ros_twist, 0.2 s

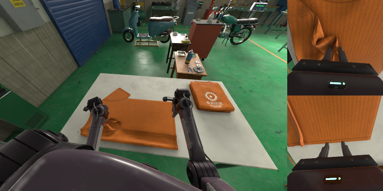R 549 -53 77, 0 -1 -100, 97 24 0, 40. L 348 415 27, 0 0 -100, 97 23 0, 22. Base. Head 20 49. Camera 128 29 697, 62 23 -75, 34 -94 0

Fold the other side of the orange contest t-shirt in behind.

right_twist: {linear: {x: 0.000, y: 0.000, z: 0.000}, angular: {x: 0.00, y: 0.00, z: 0.00}}
right_gripper: {position: 0.040}
left_twist: {linear: {x: 0.018, y: 0.004, z: 0.000}, angular: {x: 0.01, y: 0.02, z: 0.00}}
left_gripper: {position: 0.018}
cmd_vel: {linear: {x: 0.000, y: 0.000}, angular: {z: 0.00}}
head: {pan: 0.00, tilt: 0.00}
